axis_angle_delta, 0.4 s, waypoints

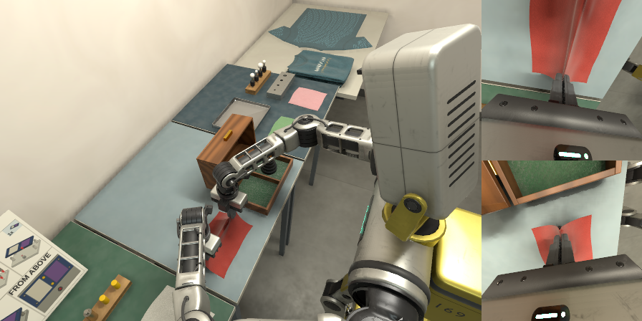R 492 -53 57, 0 0 -100, -100 0 0, 3. L 492 113 56, 0 0 -100, -100 0 0, 2. Base. Camera 159 388 910, 36 -58 -73, -88 -47 -6

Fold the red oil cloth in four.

right position: 0.0 0.0 3.7; rotation: -0.75 0.64 0.16 0.1; gripper: 0.0
left position: 0.0 0.0 3.7; rotation: 0.60 0.80 -0.07 0.1; gripper: 0.0
base: 0.0 0.0 0.0
